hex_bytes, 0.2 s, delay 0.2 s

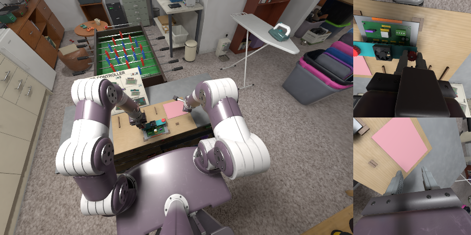R 62 672 488, -10 87 49, 18 -47 87, 50. L -234 720 356, 0 100 0, -97 0 -25, 25. Base. Camera 808, 0 86 51, 100 0 0

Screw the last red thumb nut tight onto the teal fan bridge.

8008008008008008007887F77FE8018007FF80C93D800800800
